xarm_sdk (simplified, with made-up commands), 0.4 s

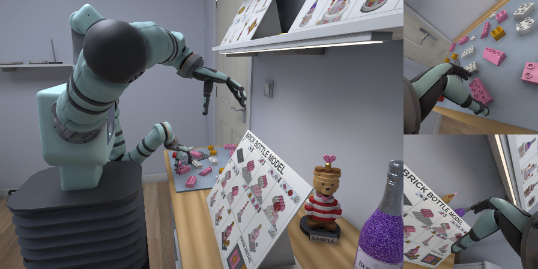R 413 -266 383, 16 -27 -95, 93 -27 23, 81, tips 13 -10 103, 18 89 104, 3 89 105. L 354 164 44, 0 1 -100, -80 -60 0, 78, tips 12 6 104, 18 -84 105, 3 -85 105. Base. Camera 228 -883 504, 19 94 -29, 98 -20 -2
right.set_servo_cartesian([412.7, -266.5, 382.9, 166.1, 12.1, 70.9])
right.set_gripper_position(850)
right.move_thumb(12.7, -10.3, 103.3)
right.move_index(17.8, 89.0, 104.3)
right.move_middle(3.4, 89.5, 105.3)
left.set_servo_cartesian([354.2, 164.4, 43.7, -179.8, 0.3, -53.2])
left.set_gripper_position(823)
left.move_thumb(12.3, 5.9, 104.4)
left.move_index(18.0, -84.5, 105.2)
left.move_middle(3.4, -85.0, 104.9)
base.move(0.0, 0.0, 0.0)

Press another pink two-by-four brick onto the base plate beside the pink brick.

right.set_servo_cartesian([412.9, -265.7, 383.0, 166.0, 12.2, 70.9])
right.move_thumb(12.6, -10.2, 103.3)
left.set_servo_cartesian([353.1, 164.1, 24.0, -180.1, -0.3, -53.7])
left.set_gripper_position(821)
left.move_thumb(12.2, 5.6, 104.3)
left.move_index(18.1, -84.3, 105.1)
left.move_middle(3.4, -84.8, 104.9)
